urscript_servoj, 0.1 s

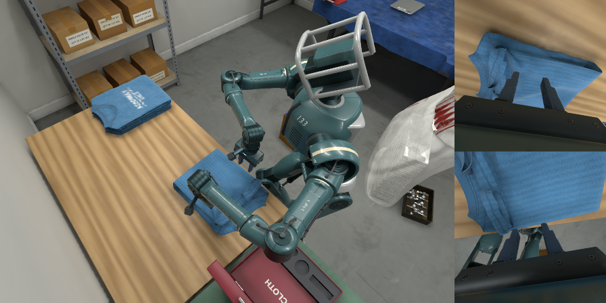R joints 89 -1 -88 107 -93 97 61, 305 74 903, 7 -6 -100, 72 -69 9, 42. L joints 94 55 -94 100 -78 83 -89, 458 232 899, -6 -19 -98, 72 -68 9, 42. Torso joints 327. Base. Camera 389 738 1871, -1 -60 -80, -100 1 0
servoj([1.5525, -0.0089, -1.5318, 1.8622, -1.6287, 1.6885, 1.0574]) # right
rq_move(158) # right
servoj([1.6322, 0.9553, -1.6486, 1.7491, -1.3647, 1.4422, -1.5595]) # left
rq_move(158) # left
set_torso([0.327])
set_base([0.000, 0.000, 0.0000])

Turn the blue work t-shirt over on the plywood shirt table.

servoj([1.5414, 0.1143, -1.5226, 1.8773, -1.6258, 1.6709, 0.9539]) # right
servoj([1.6255, 0.8044, -1.6447, 1.6153, -1.3638, 1.4643, -1.5365]) # left
set_base([0.000, 0.000, 0.0001])
